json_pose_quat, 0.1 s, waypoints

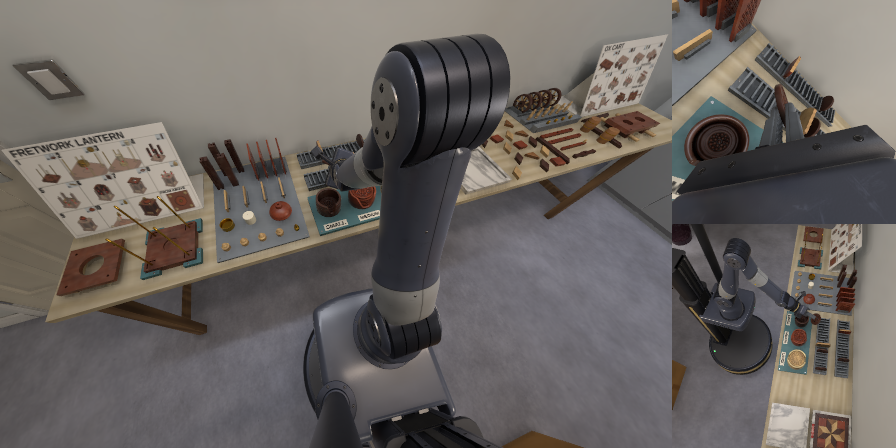R 568 36 963, 82 5 -58, 53 -44 72, 8. Base. Head -12 57. Camera 9 140 1486, 53 -11 -84, -20 -98 0
{"arm": {"position": [0.568, 0.036, 0.963], "rotation": [0.227, 0.747, 0.480, 0.400], "gripper": 0.008}, "base": [0.000, 0.000, 0.000], "head": [-0.202, 1.001]}

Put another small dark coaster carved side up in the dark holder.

{"arm": {"position": [0.519, 0.046, 0.953], "rotation": [0.290, 0.659, 0.565, 0.403], "gripper": 0.000}, "head": [-0.209, 0.999]}
